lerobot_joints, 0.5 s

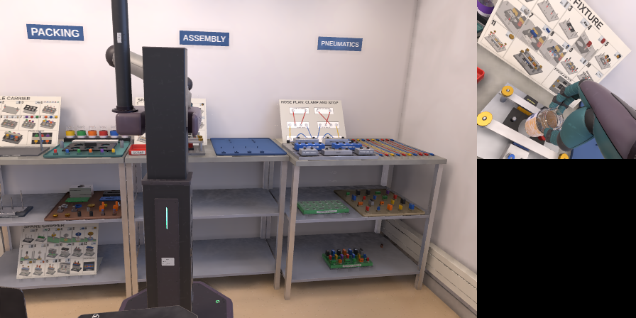R joints -50 76 -73 109 120 57 -79, 577 20 164, -1 1 -100, 99 10 -1, 30, tips 15 22 124, 24 68 126, 6 66 125, -10 42 56, -22 42 51. Torso joints 831. Base. Camera -1358 -183 472, 97 -5 -25, -5 -100 3
{"j1.pos": -50.2, "j2.pos": 75.7, "j3.pos": -73.3, "j4.pos": 108.9, "j5.pos": 119.7, "j6.pos": 57.1, "j7.pos": -78.5, "grip.pos": 32, "thumb_x.pos": 15.5, "thumb_y.pos": 21.7, "thumb_z.pos": 124.2, "index_x.pos": 24.1, "index_y.pos": 67.5, "index_z.pos": 125.8, "middle_x.pos": 6.3, "middle_y.pos": 66.4, "middle_z.pos": 125.2, "ring_x.pos": -10.5, "ring_y.pos": 42.4, "ring_z.pos": 56.1, "little_x.pos": -22.0, "little_y.pos": 41.8, "little_z.pos": 51.1, "t1.pos": 831.2, "forward.pos": 0.0, "left.pos": 0.0, "turn_left.pos": 0.0}

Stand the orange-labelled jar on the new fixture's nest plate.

{"j1.pos": -48.9, "j2.pos": 79.2, "j3.pos": -70.0, "j4.pos": 107.6, "j5.pos": 124.1, "j6.pos": 56.4, "j7.pos": -80.3, "grip.pos": 16, "thumb_x.pos": 16.7, "thumb_y.pos": 39.6, "thumb_z.pos": 120.2, "index_x.pos": 22.9, "index_y.pos": 57.4, "index_z.pos": 123.6, "middle_x.pos": 6.1, "middle_y.pos": 59.7, "middle_z.pos": 122.9, "ring_x.pos": -10.7, "ring_y.pos": 42.4, "ring_z.pos": 55.8, "little_x.pos": -21.6, "little_y.pos": 41.8, "little_z.pos": 51.2, "t1.pos": 831.8, "forward.pos": 0.1, "left.pos": 0.2, "turn_left.pos": 0.0}
